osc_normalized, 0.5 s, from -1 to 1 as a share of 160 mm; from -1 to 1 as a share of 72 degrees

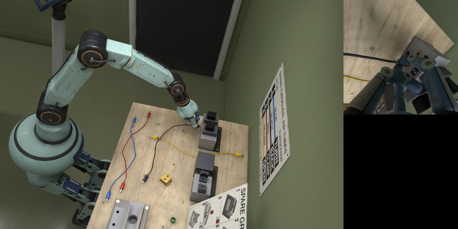R 572 70 50, 46 -4 -89, 88 -7 46, 17, tips 0 28 100, 11 0 143, -11 0 143. Camera 453 -812 1137, 1 65 -76, 99 10 10

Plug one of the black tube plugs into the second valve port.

[0.095, -0.015, 0.002, 0.000, 0.000, 0.000, 0.96, 0.000, 0.000, 0.000, 0.000, 0.000, 0.000, 0.000, 0.000, 0.000]
